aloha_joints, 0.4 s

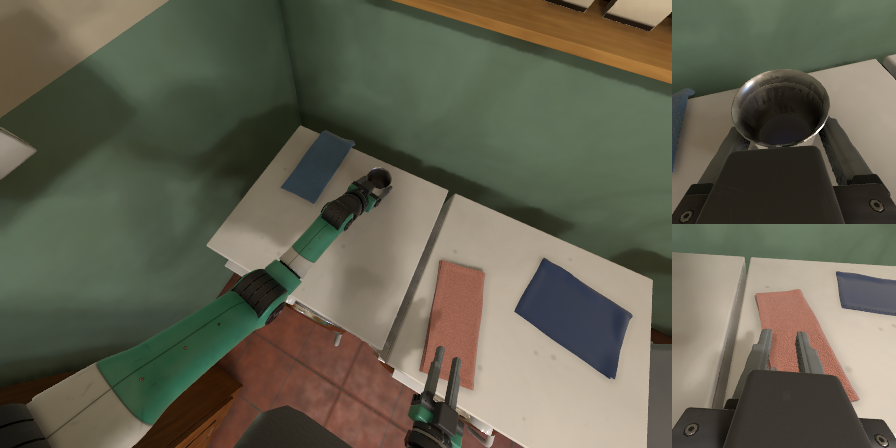R joints 6 -41 142 1 -35 -1, 283 -229 116, 91 -9 -41, -10 -99 0, 26. L joints -10 35 53 -1 -29 0, 638 89 66, 86 -14 -50, -17 -99 0, 62. Torso joints 308. Base. Camera 249 27 669, 32 18 -93, 48 -88 0
[-0.172, 0.616, 0.933, -0.009, -0.499, 0.007, 0.78, 0.110, -0.721, 2.479, 0.012, -0.607, -0.017, 0.33, 0.308, 0.000, 0.000, 0.000]

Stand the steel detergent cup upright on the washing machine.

[-0.167, 0.682, 0.743, 0.010, -0.379, -0.013, 0.72, 0.110, -0.721, 2.479, 0.012, -0.609, -0.017, 0.33, 0.308, 0.000, 0.000, 0.000]
